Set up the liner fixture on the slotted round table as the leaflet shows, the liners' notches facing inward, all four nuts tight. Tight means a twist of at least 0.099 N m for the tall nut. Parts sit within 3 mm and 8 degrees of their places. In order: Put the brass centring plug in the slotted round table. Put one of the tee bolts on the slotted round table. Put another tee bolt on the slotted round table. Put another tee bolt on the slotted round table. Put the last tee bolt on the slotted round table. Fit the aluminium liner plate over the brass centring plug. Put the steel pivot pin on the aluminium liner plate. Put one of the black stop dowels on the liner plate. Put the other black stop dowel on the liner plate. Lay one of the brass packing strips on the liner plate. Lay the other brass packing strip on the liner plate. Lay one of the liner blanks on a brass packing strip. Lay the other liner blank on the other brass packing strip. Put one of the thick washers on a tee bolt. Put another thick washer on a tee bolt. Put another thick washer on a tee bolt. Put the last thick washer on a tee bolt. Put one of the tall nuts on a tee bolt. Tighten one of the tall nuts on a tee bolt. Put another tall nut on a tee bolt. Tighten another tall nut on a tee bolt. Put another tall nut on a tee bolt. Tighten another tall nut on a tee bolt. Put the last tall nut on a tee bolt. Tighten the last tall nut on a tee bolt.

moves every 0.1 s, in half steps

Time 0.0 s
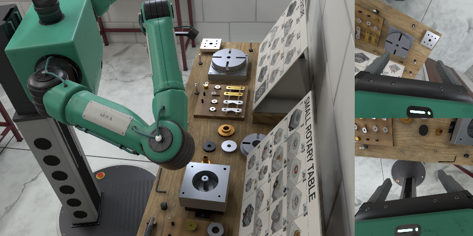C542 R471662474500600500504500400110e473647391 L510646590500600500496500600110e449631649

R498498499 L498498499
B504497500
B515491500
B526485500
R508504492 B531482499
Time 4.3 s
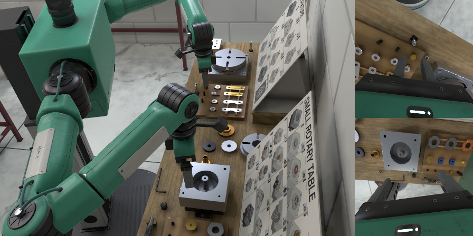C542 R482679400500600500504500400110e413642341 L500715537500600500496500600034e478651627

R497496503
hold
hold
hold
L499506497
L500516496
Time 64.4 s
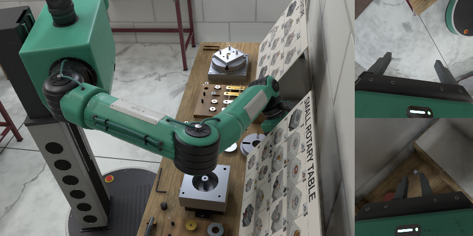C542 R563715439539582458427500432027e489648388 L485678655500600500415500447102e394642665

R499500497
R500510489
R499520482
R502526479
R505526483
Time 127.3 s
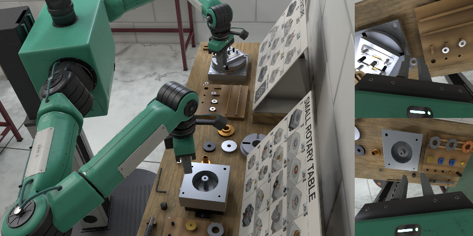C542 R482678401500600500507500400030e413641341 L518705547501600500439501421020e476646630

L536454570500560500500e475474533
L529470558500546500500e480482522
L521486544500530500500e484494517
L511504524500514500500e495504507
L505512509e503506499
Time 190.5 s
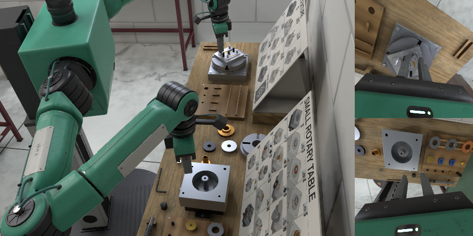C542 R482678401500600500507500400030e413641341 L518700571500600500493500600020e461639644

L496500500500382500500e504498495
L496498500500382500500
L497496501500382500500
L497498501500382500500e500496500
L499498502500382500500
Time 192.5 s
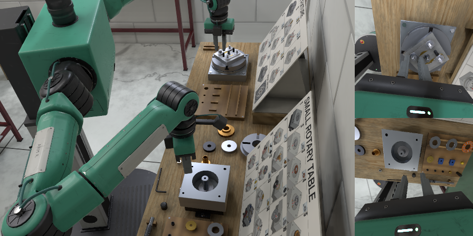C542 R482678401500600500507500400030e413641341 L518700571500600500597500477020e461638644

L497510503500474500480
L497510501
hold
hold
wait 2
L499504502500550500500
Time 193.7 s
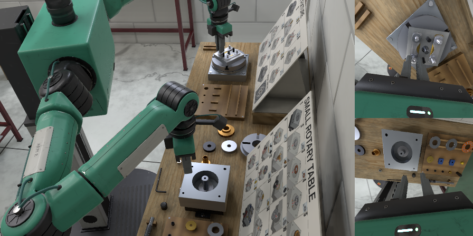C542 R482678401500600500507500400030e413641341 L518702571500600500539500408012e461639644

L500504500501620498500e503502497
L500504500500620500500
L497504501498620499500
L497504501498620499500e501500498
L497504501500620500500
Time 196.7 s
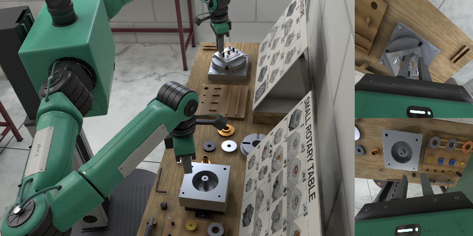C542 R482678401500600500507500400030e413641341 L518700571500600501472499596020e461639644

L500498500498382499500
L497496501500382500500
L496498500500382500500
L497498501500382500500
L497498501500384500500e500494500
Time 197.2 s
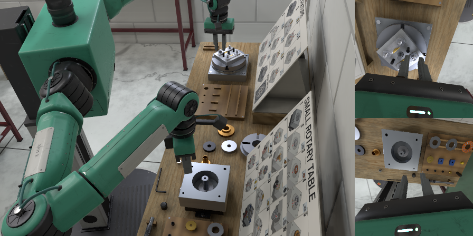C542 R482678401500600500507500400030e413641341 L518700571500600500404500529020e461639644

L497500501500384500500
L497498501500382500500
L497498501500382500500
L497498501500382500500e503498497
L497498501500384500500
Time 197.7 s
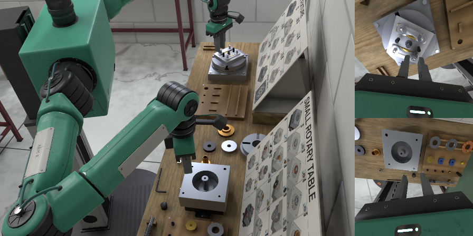C542 R482678401500600500507500400030e413641341 L518700571500600500438499422020e461638644

L497498501501382498500
L497502501501382498500e504500495
L500500500500382500500
L500498500500382500500
L497500501500382500500e504494495
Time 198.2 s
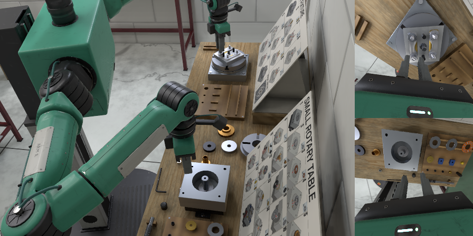C542 R482678401500600500507500400030e413641341 L518700571500600500541500409020e461638644

L497500501500384500500
L499498502500384500500
L499498502500392500500
L497506501500430500500
L496512500500474500480
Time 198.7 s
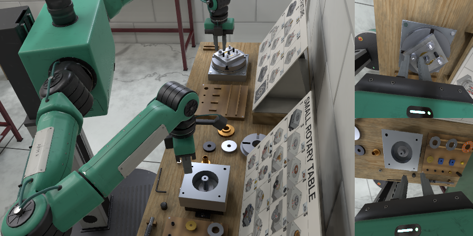C542 R482678401500600500507500400030e413641341 L518701571500600500598500480020e461638644

L497510501
hold
hold
L497504501500500500500
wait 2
L499504502500550500500e503498497
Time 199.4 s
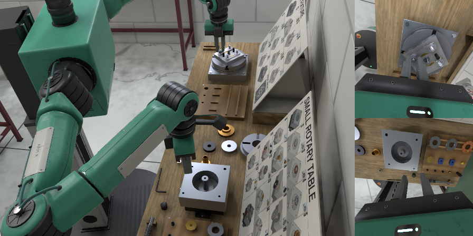C542 R482678401500600500507500400030e413641341 L518702571500600500598500482012e461638644

L499504502500598500500
L499504502500620500500
L499502502500622500500e500500500
L499502502500622500500
L499504502500620500500
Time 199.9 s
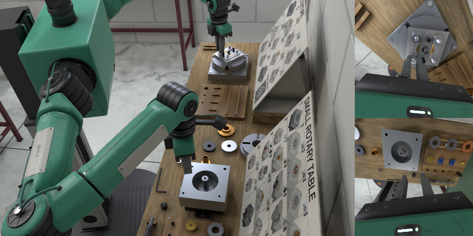C542 R482678401500600500507500400030e413642341 L518702571500600500537500407012e461638644

L499504502498620499500
L499504502498622499500e500498500
L499504502500622500500
L499504502501620498500
L499504502500620500500
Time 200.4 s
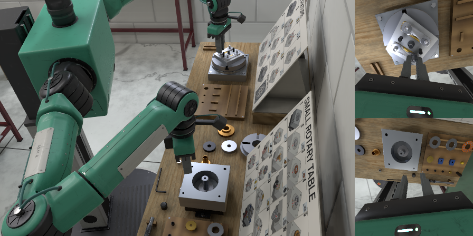C542 R482678401500600500507500400030e413641341 L518702571500600500443500418012e461638644

L499504502500622500500e503498497
L499504502500620500500
L497504501500622500500
L497504501500622500500
L497506501500620500500e503502497
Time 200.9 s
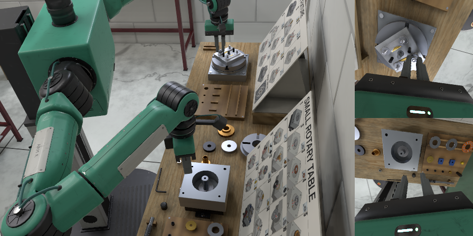C542 R482678401500600500507500400030e413641341 L518702571500600500401500514012e461639644

L499506502500620500500
L499506502500622500500
L499506502500622500500
L500506500500622500500e504498495
L498504499500620500500
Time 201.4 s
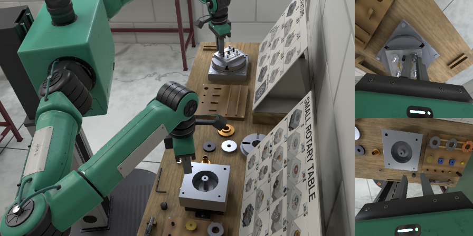C542 R482678401500600500507500400030e413641341 L518702571500600500478500598012e461639644

L498504499500622500500
L498504499500622500500
L498504499500614500500e503498497
L498504499500574500500
hold
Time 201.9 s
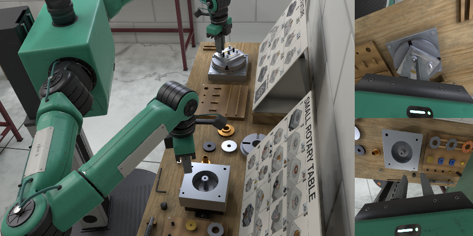C542 R482678401500600500507500400030e413641341 L518702571500600500565500576012e461638644

hold
hold
L498496499500502500514
L496488498500496500508
L497488501500456500500
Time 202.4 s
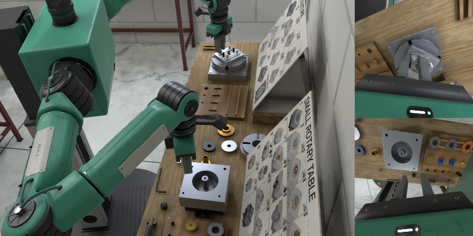C542 R482678401500600500507500400030e413641341 L518701571500600500564500576020e461638644

L497492503500412500500
L497498501500392500500
L497498501500388500500e500496500
L497498501500386500500
L497498501500386500500
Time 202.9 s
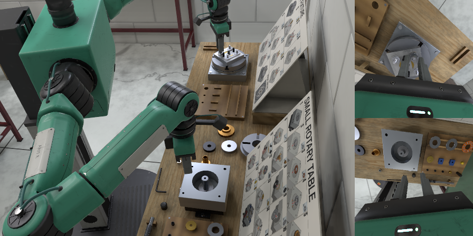C542 R482678401500600500507500400030e413642341 L518700571499600500470500595020e461638644

L497500501500386500500
L498500504501388498500e499500502
L498498504501388498500
L497500501500396500500e503496497
L497508501500434500500
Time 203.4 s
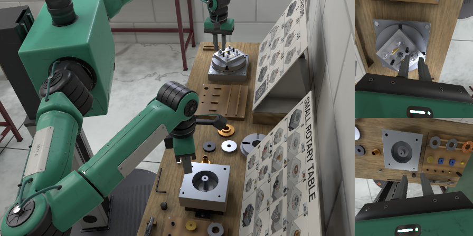C542 R482678401500600500507500400030e413641341 L518700571499600500406499534020e461638644

L497512501498474499480
L497510501
L497504501
hold
hold
hold
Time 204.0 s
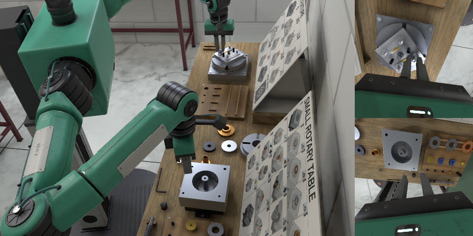C542 R482678401500600500507500400030e413641341 L518702571500600499403500523012e461638644

L496504500500548500500
L496504500500592500500
L496504498502610501500e507500494
L498504499502608501500
L498504499500584500500
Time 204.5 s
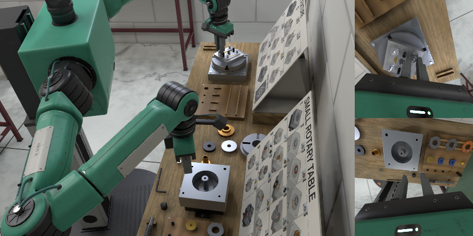C542 R482678401500600500507500400030e413641341 L518702571500600501441500581012e461638644

L497498501500496500500
hold
hold
hold
hold
L500498500500500500515
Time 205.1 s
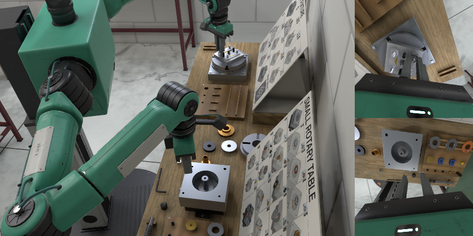C542 R482678401500600500507500400030e413641341 L518702571500600501440500580012e461639644

L500498500500500500504
hold
hold
hold
L495488502
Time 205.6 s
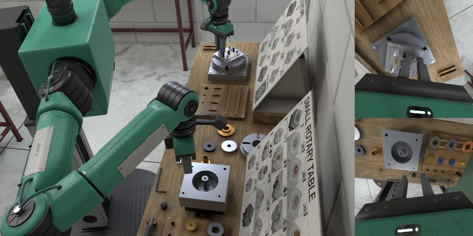C542 R482678401500600500507500400030e413641341 L518702571500600501440499580016e461639644

L494470504500500500510
L498466521501490498500
L502472546502474496500
L503486560503456497500e467492525
L503500560504442495500e472496521
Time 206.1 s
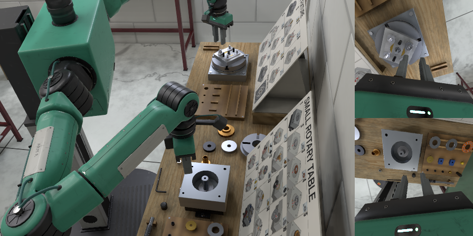C542 R482678401500600500507500400030e413640341 L518696577501600501430500571026e456636648

L502508555507434494500e478498515
L503510554508430497500
L503508554508430497500
L501508555508432497500
L501508553509430499500
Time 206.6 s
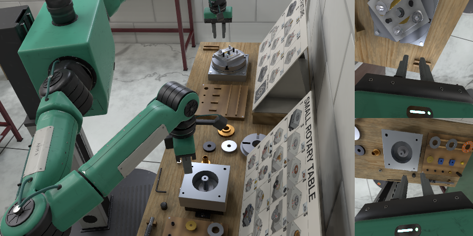C542 R482678401500600500507500400030e413640341 L519698592501600509401500517026e450637651

L503510549508430501500
L511512546508432501500e506500496
L520512545508432501500e512498492
L530512532508430501500e530500480
L535512515507430503500
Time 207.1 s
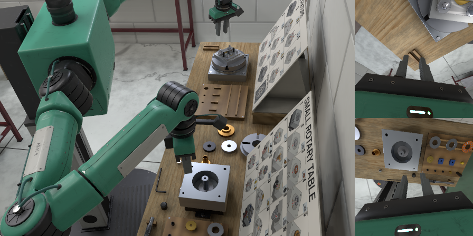C542 R482678401500600500507500400030e413640341 L523702605491599514415500448026e452637650

L539510501507432505500
L541512496507432505500
L542510488506432507500
L542508483506432507500
L544506484504430506500
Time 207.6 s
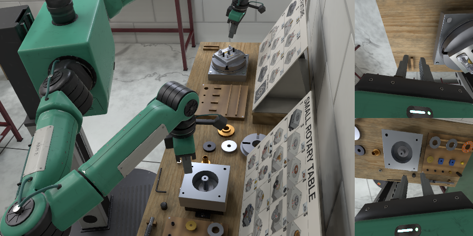C542 R482678401500600500507500400030e413640341 L535705604476597509463500407026e465640641

L542508488501430507500
L543508486501432507500
L544508484501432507500e540510456
L545510482499432506500e535508458
L545508480498430506500
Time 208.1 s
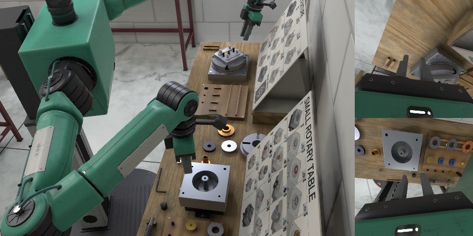C542 R482678401500600500507500400030e413641341 L547707600469595491527500404026e475643630

L545508480498432506500
L545508482497432507500
L546508483495430507500
L548510484494430504500
L549510482495432502500
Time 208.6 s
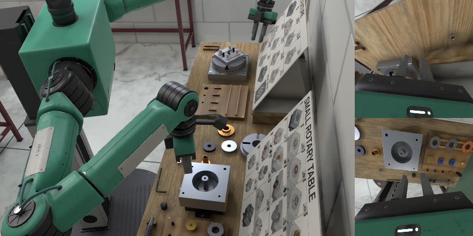C542 R482678401500600500507500400030e413641341 L561710595476592469580500440026e482647622

L551508483495432502500
L555508484492430503500
L556510485491432501500
L556518487494440499500
L554524486494452499500
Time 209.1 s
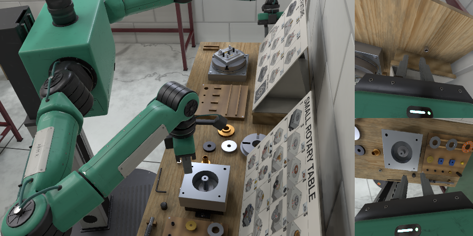C542 R482678401500600500507500400030e413641341 L575713591496589455600500492026e484652617

L541524489496470498500
L521522496
L504514500501496498500
L497504501
L497498503500500500500
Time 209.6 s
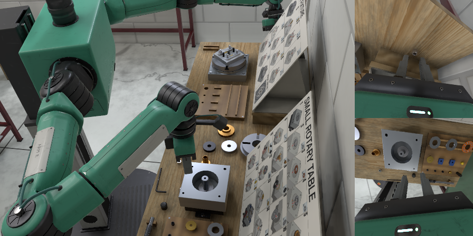C542 R482678401500600500507500400030e413641341 L582719589505588453599500511026e487655612

hold
hold
L496506500500478500500
L496512498500458500500
L496518500501460498500
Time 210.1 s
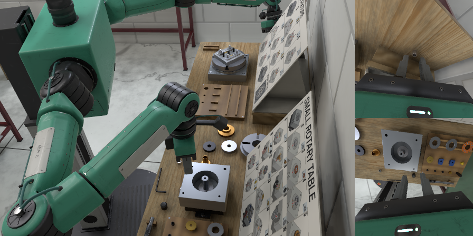C542 R482678401500600500507500400030e413641341 L583720589512588455597500526026e484655618

L498520499501472498500
L498520499500486500500
L498516499498496499474
hold
L497500503500500500500
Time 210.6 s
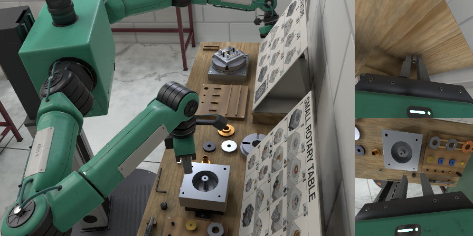C542 R482678401500600500507500400030e413641341 L583724589518588457592500538014e481657621

hold
hold
hold
L495484502
L489466506
L467444512500502500500
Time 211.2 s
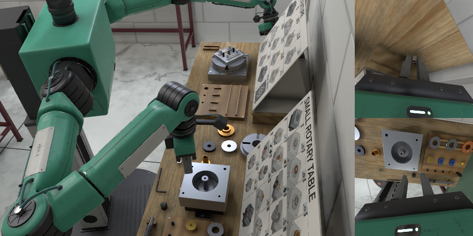C542 R482678401500600500507500400030e413641341 L581720590518588457592500538014e480655623

L439434515500504500500
L417436521
L404446520497506501500
L399452507497506501500e432468569
L402454486499506502500
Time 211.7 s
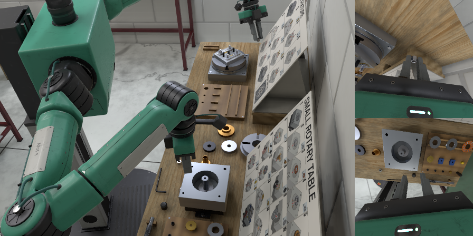C542 R482678401500600500507500400030e413641341 L558705592517588456594499535014e463645643

L411458458499506502500
L424458433499506502500
L432458419500506500500
L436464416
L443476424500504500500
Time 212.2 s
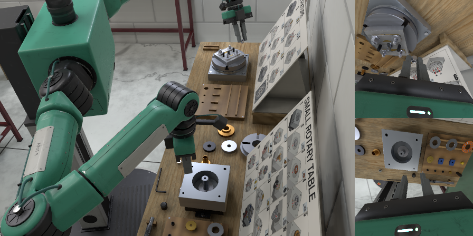C542 R482678401500600500507500400030e413640341 L540696573515588456595499531014e454640649

L454490439
L471504461
L485514485
L493512497
hold
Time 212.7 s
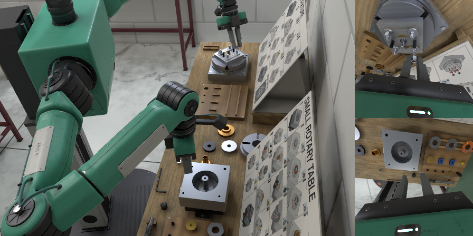C542 R482678401500600500507500400030e413640341 L535697566514588456595500530014e454640649

hold
hold
L499500502
L498504506
L498506506
L496506505
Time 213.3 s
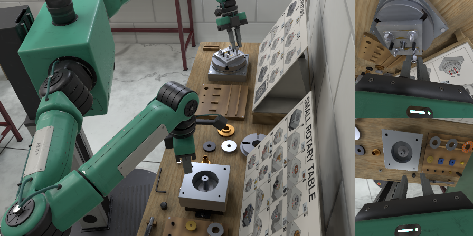C542 R482678401500600500507500400030e413640341 L535698567514588456595500530014e454640649

L497508501
L497508501
L497510501
L499498502500500500500
L497498501
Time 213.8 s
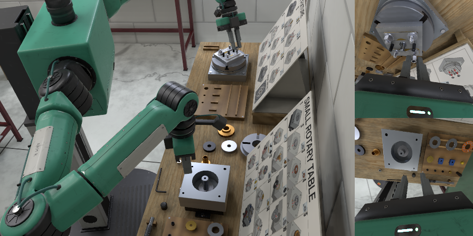C542 R482678401500600500507500400030e413640341 L535699567515588455595499530014e454641649

hold
hold
hold
hold
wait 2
L499498502
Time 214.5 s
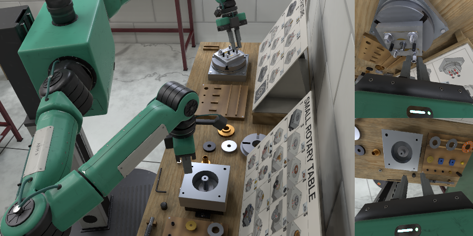C542 R482678401500600500507500400030e413640341 L535699567515588455595499530014e454641649

L499496502
L497494501
hold
L496500498
L496506498
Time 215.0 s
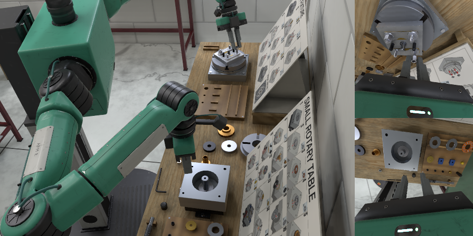C542 R482678401500600500507500400030e413640341 L535698567515588455595499530014e454640649

L497508501
L497508501
L497508501
L497508501
L497506501
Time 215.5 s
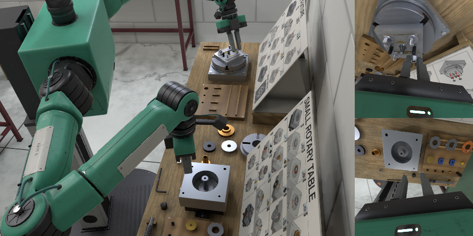C542 R482678401500600500507500400030e413640341 L535701567515588455595499530014e454641649

hold
hold
L497502501499500502514
L497502501499500502506
hold
hold
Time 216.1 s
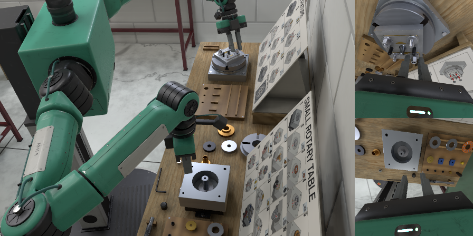C542 R482678401500600500507500400030e413640341 L535702567514588455595500530020e454642649

L497498501504504500500
L497496501515516500500
L499496502528528501500
L499498502532534501500
L499500502534534502500
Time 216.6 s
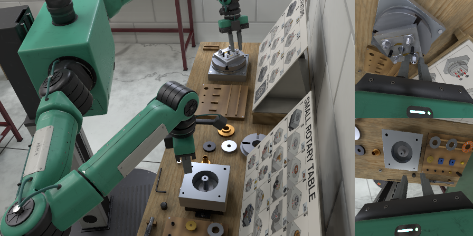C542 R482678401500600500507500400030e413640341 L535702567507595469599497512020e460639645

L499498502534534502500
L499496502532534501500
L499496502533534499500
L498500499530530500480
L498498499520518500500
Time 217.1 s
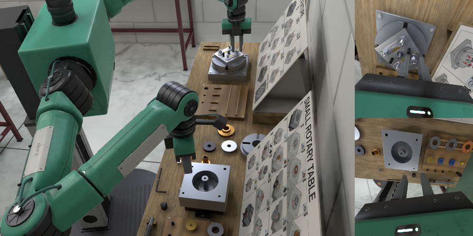C542 R482678401500600500507500400030e413640341 L535701568500600495599499483020e470633635

L499498502506506501500
hold
hold
hold
L499498502500508500500
